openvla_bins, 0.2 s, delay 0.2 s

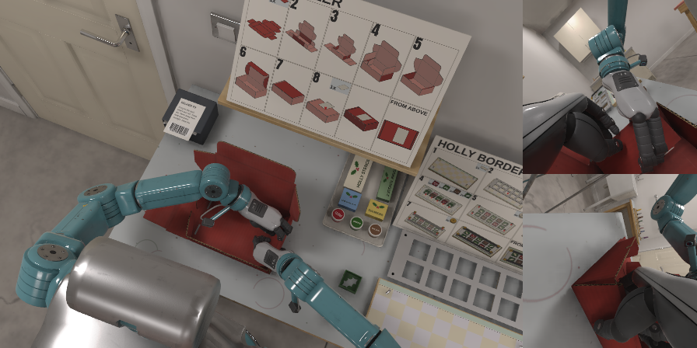R 33 192 1427, 20 -12 97, -92 -36 15, 30, tips 15 25 124, 21 71 125, 4 69 126. L 37 150 1384, 31 49 81, -86 -21 46, 8, tips 15 -35 124, 21 -58 125, 4 -58 125. Base. Camera 2281, 0 -39 -92

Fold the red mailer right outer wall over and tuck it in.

128 128 128 128 128 128 15 128 130 128 128 127 128 128 127 128 127 129 131 128 128 128 20 128 128 128 128 128 128 128 128 128 128 128 128
